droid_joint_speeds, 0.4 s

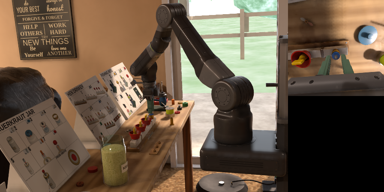R joints 33 54 72 0 54 -36, 514 -368 891, 0 0 -100, 6 -100 0, 28. Torso joints 492. Base. Camera -89 1398 1409, 33 -92 -23, -94 -32 -7

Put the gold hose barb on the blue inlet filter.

[0.21, -0.11, 0.17, 0.00, -0.06, -0.23, 0.69, 0.000, 0.000, 0.000, 0.000]
